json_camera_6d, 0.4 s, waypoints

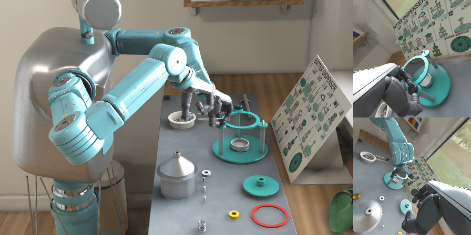R 57 1 1321, 3 89 45, 78 -30 55, 13, tips 17 27 106, 17 67 108, 6 43 74. L 141 22 1594, 3 90 44, -68 34 -65, 12, tips 17 -27 107, 18 -64 108, 6 -43 74. Base. Camera 865, -3 -89 -45
{"right": {"position": [0.057, 0.001, 1.321], "rotation": [-0.623, -0.332, 0.708, 0.782, -0.299, 0.547], "gripper": 0.013, "thumb": [0.017, 0.027, 0.106], "index": [0.017, 0.067, 0.108], "middle": [0.006, 0.043, 0.074]}, "left": {"position": [0.141, 0.022, 1.594], "rotation": [0.735, 0.282, -0.616, -0.677, 0.344, -0.650], "gripper": 0.012, "thumb": [0.017, -0.027, 0.107], "index": [0.018, -0.064, 0.108], "middle": [0.006, -0.043, 0.074]}, "base": [0.000, 0.000, 0.000]}

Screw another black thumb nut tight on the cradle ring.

{"right": {"position": [0.057, 0.001, 1.321], "rotation": [-0.623, -0.332, 0.708, 0.782, -0.299, 0.547], "gripper": 0.013, "thumb": [0.017, 0.027, 0.106], "index": [0.017, 0.067, 0.108], "middle": [0.006, 0.044, 0.074]}, "left": {"position": [0.145, 0.022, 1.595], "rotation": [-0.005, 0.447, -0.895, -1.000, 0.020, 0.016], "gripper": 0.000, "thumb": [0.017, -0.032, 0.105], "index": [0.019, -0.058, 0.106], "middle": [0.007, -0.043, 0.071]}, "base": [0.000, 0.000, 0.000]}
